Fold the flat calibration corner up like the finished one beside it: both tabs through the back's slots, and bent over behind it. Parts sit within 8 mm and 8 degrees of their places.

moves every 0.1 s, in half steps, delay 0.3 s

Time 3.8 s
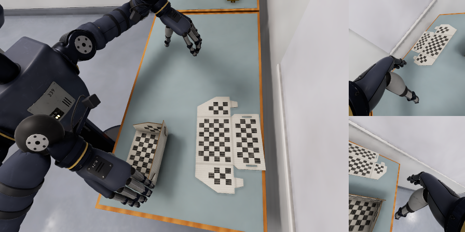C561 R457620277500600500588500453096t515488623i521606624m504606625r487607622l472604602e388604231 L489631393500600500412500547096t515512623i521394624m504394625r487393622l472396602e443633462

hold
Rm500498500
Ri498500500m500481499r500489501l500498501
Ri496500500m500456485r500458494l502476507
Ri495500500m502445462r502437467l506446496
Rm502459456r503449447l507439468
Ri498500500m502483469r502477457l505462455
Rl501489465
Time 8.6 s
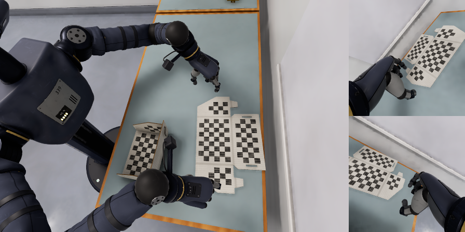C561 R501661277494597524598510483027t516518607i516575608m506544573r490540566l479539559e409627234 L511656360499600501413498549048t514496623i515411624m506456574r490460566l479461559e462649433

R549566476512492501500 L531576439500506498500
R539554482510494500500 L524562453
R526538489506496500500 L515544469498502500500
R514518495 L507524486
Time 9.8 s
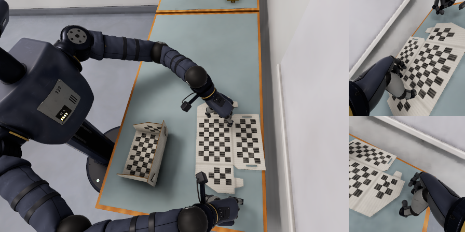C561 R515684271490593535599514492029t516517607i516577608m506544574r490540566l478539560e417638245 L520681340499600501415498553047t515496623i515411624m506456575r490460566l479461559e462659418

R500514506 L498522500
R500510508 L498520502
R502508508 L498522502t498500500i501500500
R504506508 L498524502
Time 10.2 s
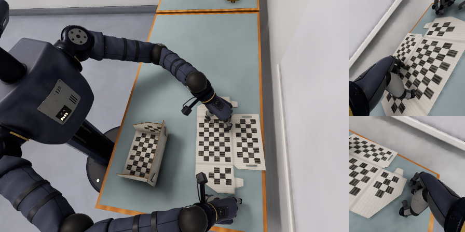C561 R515688272490593535599513492029t516517607i516577608m506544574r490540566l478539560e417640245 L521685340500600500415500553047t515496623i514411624m506456575r490460566l479461559e461661419

R503504512 L498526502
R503504516 Lt498500500
R505504514i500501500 Li502500501
R505504514 Lt498500500
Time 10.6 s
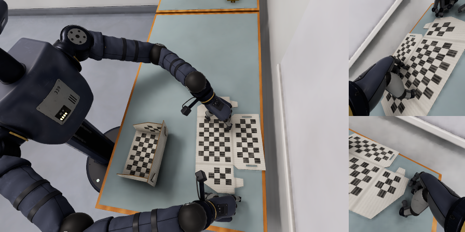C561 R515689274490593535599513492029t516517607i516576608m506544574r490540566l478539560e417641246 L520685340499600500415500553047t515496623i514410623m506456575r490460566l479461559e461661419

R505502514500498498500 Lt498500500
R505498514501498486500 L500526502
R503496514499498472500 L500526502502502502500i503500501
R501494514499498466500
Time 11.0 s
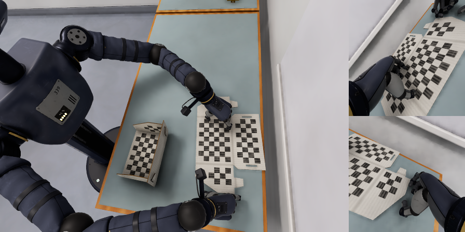C561 R515689274491593535599512491029t516517607i516577607m506544574r490540566l478539560e417641246 L520685340500600500415500553047t514496623i514411624m506456575r490460566l479461559e461662419

R503492514499496466500 L498526502
R505494514497500470500i500500501 Lt497500499
R505496516497504474500
R505498518499514484500
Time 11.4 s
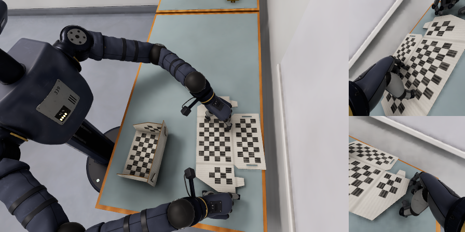C561 R516688274513593533599490491029t516517607i516577607m506544574r490540566l478539560e409645239 L520685340500600500415500553047t514496623i514411624m506456575r490460566l479461559e461662419

R507500520500522494500 Lt498500500i503500501
R507502522500528500500
R507502520500528500500
R503496514502520500500 Li503500500
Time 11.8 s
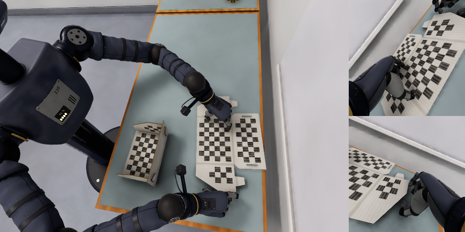C561 R516687275528592529595477480029t516517607i516577607m506544574r490540566l478539560e405649237 L520685340501600500415501553048t514496622i514410624m506456575r490460566l479461559e460662419

R502488506502510502500t501500500 Lt497499501
R504482506502506506500t503501500
R506476510504504510500t503503500i501497499m500500499r500500499l501500499 Li503501500
R505472518505500514500t503500500i500499499m500499500r500501500l501500500 L498526502
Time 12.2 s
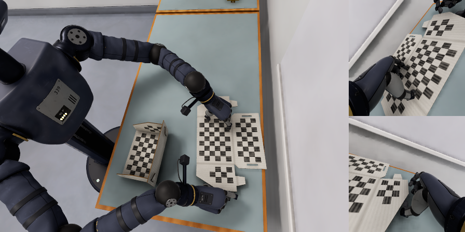C561 R516685277532592525591478465029t513517607i516578608m506544574r490540566l478539560e406651239 L520685340501600500415501553048t514496623i515410624m506456575r490460566l479461559e461662419

R507470524505494516500t503499500
R509466532505486518500
R510466542505482518500t504499500 Li501502501
R510468552505478516500 Li500502501
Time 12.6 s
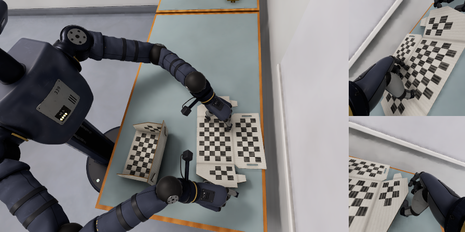C561 R516680280523593528593487464027t514518606i516576607m506543574r490540566l479539559e410646240 L521685340500600500415500553048t514496623i517410624m506456575r490460566l479461559e461662419

R507472558503474512500t503499500e531484531
R507474562502472506500
R507474564500474502500
R507486564500476504500t501499500 Li500502500
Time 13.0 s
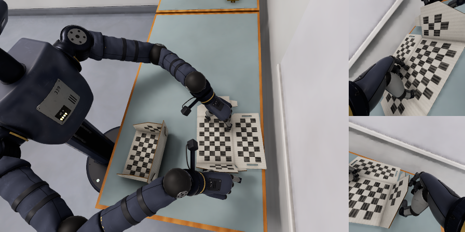C561 R517673290508594534598499480028t517517607i516576607m506543574r490541566l479539560e417641246 L520685340500600500415500553048t514496623i516410624m506456575r490460566l479461559e461662419

R507504562500480508500
R507522558500488510500t499500500
R508532556500498508500t498500500
R508542550500504508500
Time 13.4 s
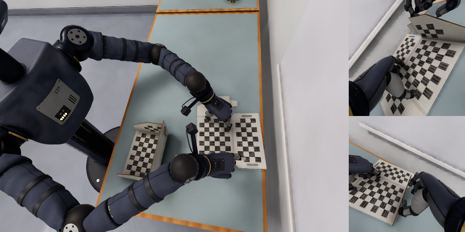C561 R517670306497594534600504499029t518516607i516577607m506543574r490541566l479539560e423638253 L520685340500600500415500553048t513496623i515410624m506456575r490460566l479461559e461662419

R506546540500506506500i500501501 Li500502501
R507548528500506504500
R507546520502506504500
R505542512500506504500 Li500503500
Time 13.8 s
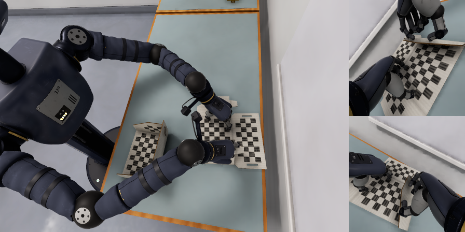C561 R518677315493594534600508498029t516516607i516576607m506543574r490541566l479539560e426640261 L520685340500600500415500553048t513496623i515410624m506456575r490460566l479461559e461662419

R506534506
R504524504500502500500
R502516502
hold
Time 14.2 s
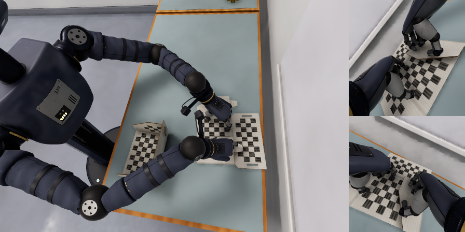C561 R518685318492594535599510494029t516516607i516577608m506543574r490541566l479539560e427643265 L520685340500600500415500553048t513496623i515410624m506456575r490460566l479461559e461662419

hold
Ri499500501
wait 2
R502504500
R502494496 Lt499499501
R502480492500496500500
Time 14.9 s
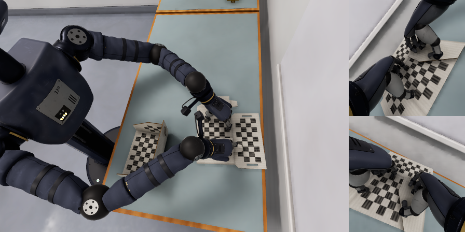C561 R518686318493594535599509493029t516516607i516577608m506543574r490541566l479539560e427643265 L520685340500600500415500553048t513496623i515410624m506456575r490460566l479461559e461662419

R503464484500494498500
R501454478500494498500 Li500503501
R499452468500494496500 Lt498498500
R498456462500494494500i500500499
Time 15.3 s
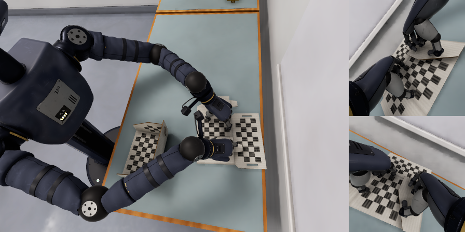C561 R518682317493594535600509496029t516516607i516577608m506543574r490541566l479539560e426641263 L520685340499600500415499553048t513496624i515411624m506456575r490460566l479461559e461661419

R498464454500496494500
R500474452500496496500e487498473 Li500504500
R502488458500498496500
R502498464500498496500
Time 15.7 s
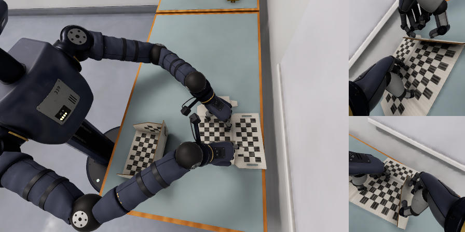C561 R517672308496594534600504499029t516516607i516577608m506543574r490541566l479539560e424638255 L520685340500600500415500553047t513496624i515410624m506456575r490460566l479461559e461662419

R503500470500498496500 Lt499498500
R503502476
R503504478500500498500
R503506480 Li501503500
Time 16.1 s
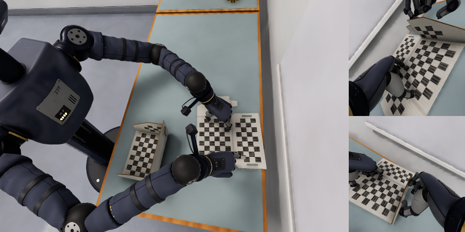C561 R517669300499594534600501501029t516516607i516577607m506543574r490541566l479539560e421639251 L520685340500600500415500553048t513496624i515411624m506456575r490460566l479461559e461661419

R503506480 Lt499498499
R503506482
hold
R504504496
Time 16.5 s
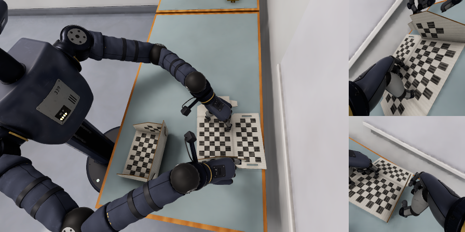C561 R517670296500594534600500501029t516516607i516577607m506543574r490541566l479539560e419639249 L520685340500600500415500553048t513496623i515410624m506456575r490460566l479461559e461661419

Li501505501
Lt498498501
Li500505501
hold
R504504502 Li500505500
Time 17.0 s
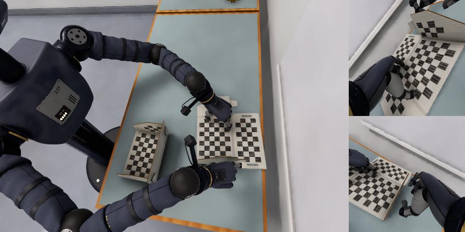C561 R517670294500594534600500501029t516516607i516577607m506543574r490541566l479539560e419639248 L520685340500600500415500553048t513496623i515410624m506456575r490460566l479461559e461662419

R506506502 Lt499497500
hold
hold
hold
R504486498t499495505i499506507 L500504508502498502500
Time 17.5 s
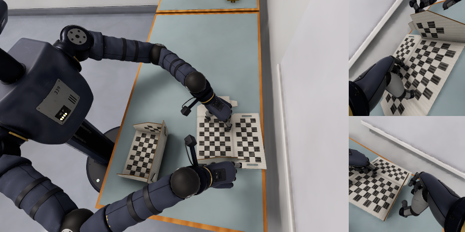C561 R517671294500594534600500501029t516516607i516577607m506543574r490541566l479539560e419639248 L520685340500600500415500553048t513496623i515411624m506456575r490460566l479461559e461661419

R504468498t499491512i499510516 L502486510502494502500t499496500
R502446500t502489515 L507478516500484500500t501499500
R498434500t500493511 L509476520500474500500t502502500i500498500
R498442500i500502502 L509486524500468500500i500496500
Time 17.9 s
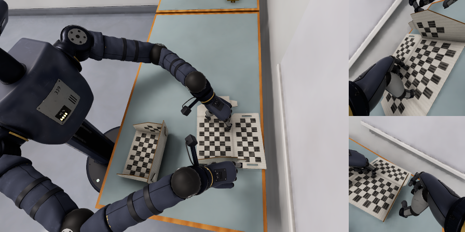C561 R518668294500594534600500501037t516512612i515584616m506543574r490541566l479539560e419638248 L521684341499600501414498552043t512493624i515414624m506456575r490460566l479461559e461661419

R498462502 L511494523500468500500t502502500
R498482508t499500500 L515500525502468502500
R493494516498498500500 L515500525502468502500
R487500525496496500500 L513498525500468500500
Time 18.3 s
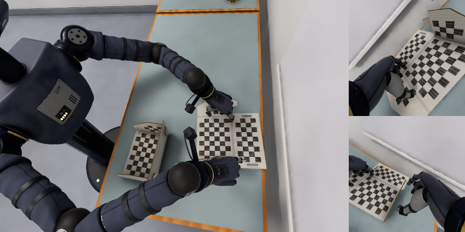C561 R517656294500594534600500501046t516505624i515589624m506543574r490541566l479539560e421631248 L523681346499600500405499532046t514495624i515412624m506456575r490460566l479461559e461660419

R483498531496494498500t500499500 L511500527500468500500e502496500
R482500535496494498500 L511502528502468500500
R482502535496496500500 L513504527502470500500
R482502535496496500500 L509514516500476502500
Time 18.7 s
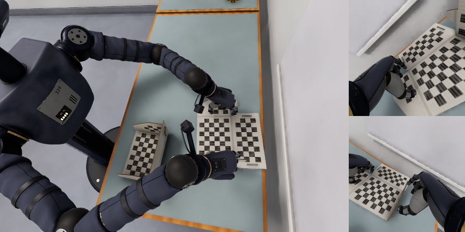C561 R515655299499595532600499504047t515505623i515589624m506543574r490541566l479539560e421631248 L526681351498600500400498508047t515495624i515411624m506456575r490460566l479461559e462660418

R481498533496494500500 L506522510500484500500
R481498533496494500500 L502524506500492500500
R480500535496494500500 L500518502
R480500535494494500500 L500514500
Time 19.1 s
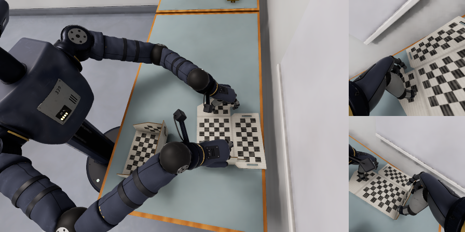C561 R511655306499596529600499508047t515504623i515589624m506543574r490541566l479539560e421631249 L528684356497600500401497490047t515495624i515411624m506456575r490460566l479461559e462661417

R483500533494496500500 L498512502t499500500
R485500533496496498500 L496512510
R484502535496494500500 L493512524502500500500t498500500
R482502535496494500500 L488512548
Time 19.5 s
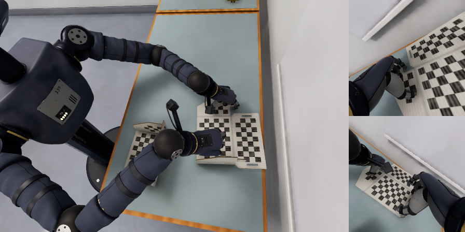C561 R507655314498597525599499511047t515504623i515589624m506543574r490541566l479539560e422630250 L528686356497600499401497489047t515495623i515411624m506456575r490460566l479461559e461662417

R482500535496494500500 L483512565502498500500i499500500
R482500535496494500500e507502512 L481512573
R482500537496494500500e507504514 L479512573t496500500
R482502535496496500500 L479512573502498500500
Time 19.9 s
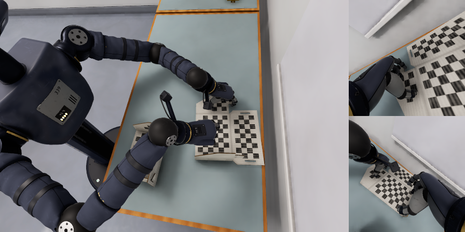C561 R503655321498597522599499515047t515504623i515589624m506543574r490541566l479539560e424630252 L526686364497600499401497487047t516496623i515411624m506456575r490460566l479461559e458662425

R482500535496496500500 L479512573t495500499
R482500535496494500500 L475512571
R484500535494494500500 L469512569502500500500t495500499e461484570
R484500535494494500500 L461510564502498500500e459480570
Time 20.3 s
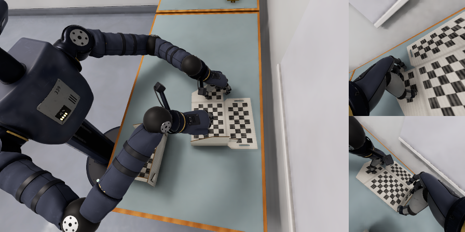C561 R499655328498598519598499519047t515504623i515589624m506543574r490541566l479539560e425630255 L522686379497600499401497486048t516496623i515411624m506456575r490460566l479461559e452661438

R484498535496494498500 L455510560t497501500i500501500e455478566
R485500533496496498500 L450510556500498502500t498501500e453474562
R484502535496496500500 L448510552e451466562
R484502535496494500500 L444510546t497501501
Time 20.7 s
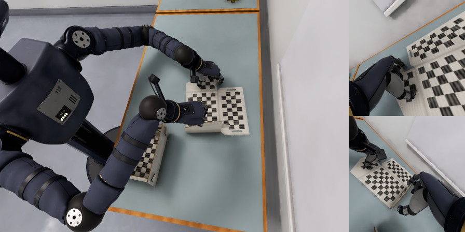C561 R495655336498599516597499524047t515504623i515589624m506543574r490541566l479539560e427629259 L514686392498600499401498484047t514495622i515410624m506456575r490460566l479461559e444657452

R482498535496494500500 L440510543502498500500t498501501
R482500535496496500500 L438510541
R482500535496496500500 L434510539t498503500
R482500535496494500500 L434512537502500502500
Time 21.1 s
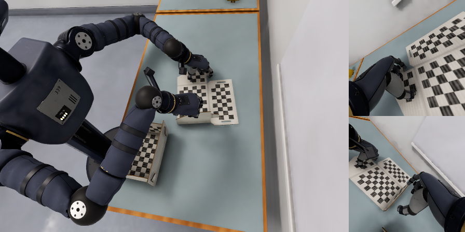C561 R491655343498599512596499527047t515504623i515589624m506543574r490541566l479539560e429628263 L503685402498600499402498482045t514494623i515411624m506456575r490460566l479461559e434649465

R481498533494494500500 L436512535t497504500
R481500533494494498500 L449512526500500500500t497505500
R482500535496494498500 L465510516500500500500t495505500
R482502535496496500500 L484506507t497506500
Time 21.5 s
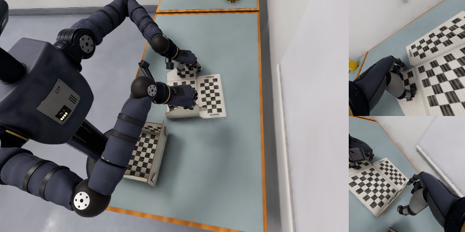C561 R487655351497600509595500531047t515504623i515589624m506543574r490541566l479539560e431626267 L490686410497600500402497481045t515493623i515411624m506456575r490460566l479461559e426626475

R483502533496496500500e507486520 L498496502500502502500
R482500535496494500500e507472520 L502478510496506502500
R482498535496494500500e507460520 L501464524488508501500t501499500
R479498533496494500500 L498474544480512503500t502498500
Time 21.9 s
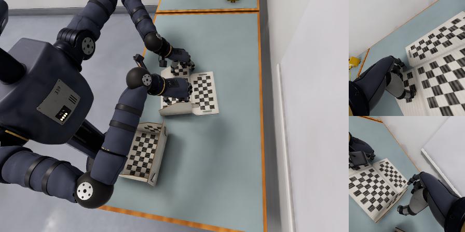C561 R483655358498600505594500534047t515504623i515589624m506543574r490541566l479539560e433624272 L486685412496600499402496481049t513498623i515411624m506456575r490460566l479461559e425611475

R481500529496496498500 L495492558474516507500
R487502525e501456516 L498498554476514505500
R493502518498498500500e500456508 L500500540482508503500t501499500
R494500510498496500500e500474508 L499502528488508503500
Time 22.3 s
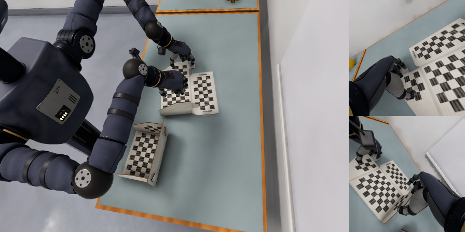C561 R479655365499600502592500538047t515504623i515589624m506543574r490541566l479539560e434619277 L486681420492599487401491491048t514497623i515411624m506456575r490460566l479461559e418586471

R492500510e500484506 L495502526490506504500
R492500510498498500500e500484510 L497500526488506501500
R493500514e500484510 L505500532486508499500
R493500512498498500500e499482512 L507500532484510501500e595454390
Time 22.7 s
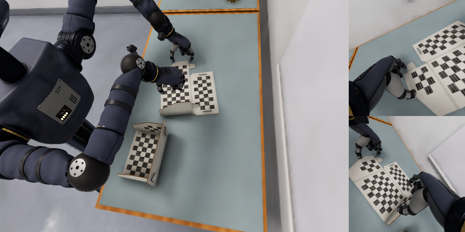C561 R477655368499600501592501540047t515504623i515589624m506543574r490541566l479539560e434611279 L485681427489597476401488498047t515496623i515411624m506456575r490460566l479461559e417574465

R496500510e500486508 L501500524486510503500e559486441
Re500494504 L497500512e521500483
Le502502500
hold
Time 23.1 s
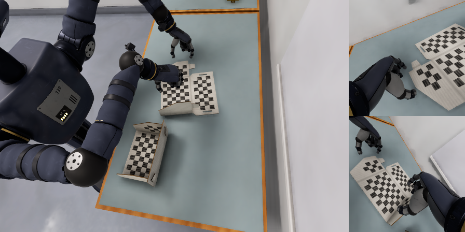C561 R476655370499600499591501541047t515504623i515589624m506543574r490541566l479539560e434608282 L486681433486594468401487506047t515496623i515411624m506456575r490460566l479461559e434563444

hold
hold
L500500500
R498498500
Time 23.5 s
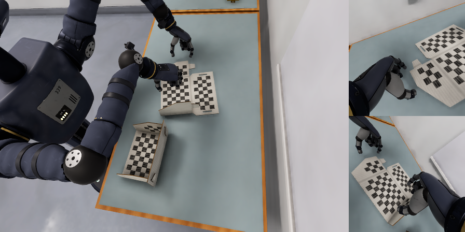C561 R476655371499600499591501541047t515504623i515589624m506543574r490541566l479539560e434607282 L485681434486593467401487506047t515496623i515411624m506456575r490460566l479461559e434564444

R496496498
hold
hold
hold
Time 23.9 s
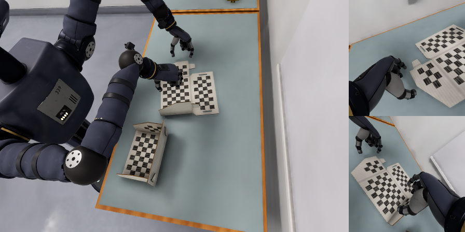C561 R476655371499600499591501541047t515504623i515589624m506543574r490541566l479539560e434607282 L485681434486593467401487506047t515496623i515411624m506456575r490460566l479461559e434564444

R500524500500496500500 L494500502500496500500t500499498i500503495e487500511
R500550500500494500500 L486500501500494500500t500493492i501512483e477500521
R500568498500492500500 L482500501500492500500t501489484e469500529
R502574498500492500500 L480500501500492500500t501490486i500502493e463502530
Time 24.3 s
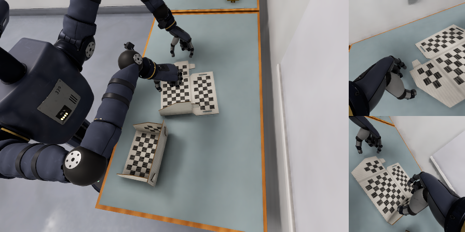C561 R476657371499600499591501542047t515504623i515589624m506543574r490541566l479539560e434608281 L485681434486593467401487505046t515495623i515412623m506456575r490460566l479461559e433563445

R502576500500492500500e500566494 L480500503500492500500t500497492i500501498e465502526
R500570500500492500500e498574496 L482502501500492500500t499501501m500500499e471504523
R500558500e496566496 L490514498t499495501i501508496m500500497r500499498l500500499e481518531
R500546500e494556500 L496528494t500497499i500501500m500500499r500499500l500500501e486534541
